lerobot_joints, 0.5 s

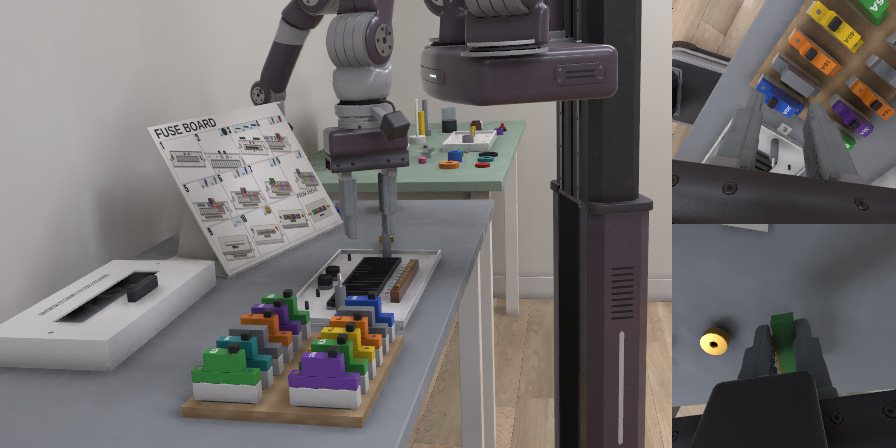R joints 39 76 10 62 0 32 -116, 444 -494 54, 0 0 -100, 97 -22 0, 20. L joints 50 31 34 94 0 20 -132, 300 470 180, 0 0 -100, 99 14 0, 37. Torso joints 852. Base. Camera 378 1518 427, -3 -97 -22, -100 5 -6
{"right_j1.pos": 38.6, "right_j2.pos": 76.2, "right_j3.pos": 9.8, "right_j4.pos": 61.9, "right_j5.pos": 0.2, "right_j6.pos": 31.8, "right_j7.pos": -115.8, "right_grip.pos": 22, "left_j1.pos": 49.8, "left_j2.pos": 31.4, "left_j3.pos": 33.8, "left_j4.pos": 94.3, "left_j5.pos": 0.4, "left_j6.pos": 20.4, "left_j7.pos": -132.0, "left_grip.pos": 39, "t1.pos": 851.8, "forward.pos": 0.0, "left.pos": 0.0, "turn_left.pos": 0.0}

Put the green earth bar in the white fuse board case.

{"right_j1.pos": 38.8, "right_j2.pos": 75.3, "right_j3.pos": 10.3, "right_j4.pos": 62.8, "right_j5.pos": 0.5, "right_j6.pos": 31.1, "right_j7.pos": -114.1, "right_grip.pos": 0, "left_j1.pos": 49.1, "left_j2.pos": 30.7, "left_j3.pos": 34.2, "left_j4.pos": 95.3, "left_j5.pos": 0.3, "left_j6.pos": 20.0, "left_j7.pos": -130.4, "left_grip.pos": 39, "t1.pos": 851.8, "forward.pos": 0.1, "left.pos": -0.1, "turn_left.pos": 0.0}
